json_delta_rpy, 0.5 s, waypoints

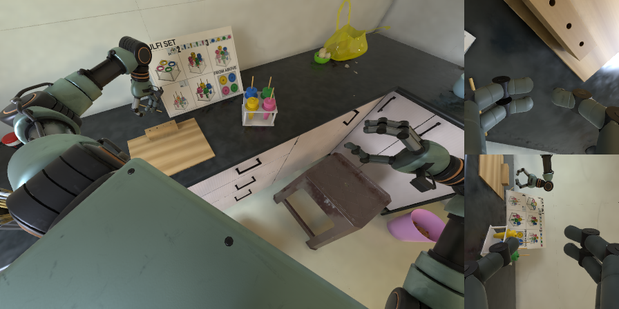R 478 -102 252, 0 100 0, 0 0 100, 52, tips 0 -35 146, 12 34 147, -12 34 147. L 352 623 78, -29 9 -95, -94 -21 27, 18, tips 0 18 130, 12 -17 131, -12 -17 131. Base. Head 32 57. Camera 112 38 544, 46 29 -84, 53 -85 0

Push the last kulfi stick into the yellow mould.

{"right": {"position": {"x": 0.2, "y": -0.8, "z": -0.2}, "thumb": {"thumb_x": 0.0, "thumb_y": -0.2, "thumb_z": 0.0}, "index": {"index_x": 0.0, "index_y": 0.3, "index_z": 0.0}, "middle": {"middle_x": 0.0, "middle_y": 0.3, "middle_z": 0.0}}, "left": {"position": {"x": -9.9, "y": 99.1, "z": -24.4}, "rotation": {"roll": 2.9, "pitch": -2.6, "yaw": 3.6}, "thumb": {"thumb_x": 0.0, "thumb_y": 0.7, "thumb_z": 0.0}, "index": {"index_x": 0.0, "index_y": 0.1, "index_z": -0.1}, "middle": {"middle_x": 0.0, "middle_y": -0.1, "middle_z": -0.1}}, "base": {"forward": 0.1, "left": 0.4, "turn_left": 0.0}}
